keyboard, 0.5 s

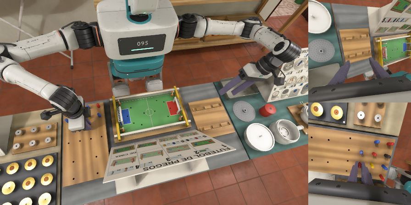R -242 714 236, 1 100 0, -23 0 97, 12. L 401 608 385, -33 94 -8, -92 -34 -22, 76. Base. Camera 747, 7 89 46, 100 -8 0

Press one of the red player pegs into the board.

R> d38 r60 w7 x12
